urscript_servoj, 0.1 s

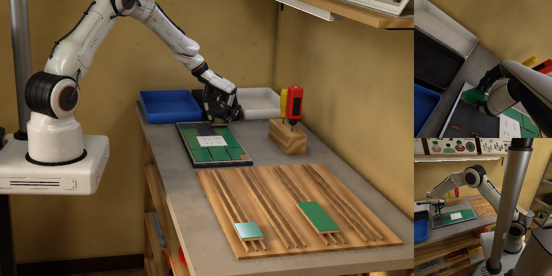R joints -55 41 85 -60 45 73, 549 541 54, 1 0 -100, 100 8 1, 33, tips 19 37 177, 34 88 178, 10 94 178, -14 60 80, -31 59 73. Torso joints 554. Base. Camera 444 -1566 726, 3 94 -34, 100 -2 3
servoj([-0.9588, 0.7191, 1.4782, -1.0499, 0.7808, 1.2811])
rq_move(194)
set_thumb([0.019, 0.037, 0.177])
set_index([0.034, 0.088, 0.178])
set_middle([0.010, 0.094, 0.178])
set_ring([-0.014, 0.060, 0.080])
set_little([-0.031, 0.059, 0.073])
set_torso([0.554])
set_base([0.000, 0.000, 0.0000])

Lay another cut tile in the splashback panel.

servoj([-0.9568, 0.7182, 1.4818, -1.0514, 0.7768, 1.2896])
rq_move(221)
set_thumb([0.023, 0.058, 0.172])
set_index([0.032, 0.079, 0.176])
set_middle([0.009, 0.084, 0.174])
set_ring([-0.015, 0.060, 0.079])
set_little([-0.030, 0.058, 0.073])
set_base([0.000, 0.000, -0.0002])
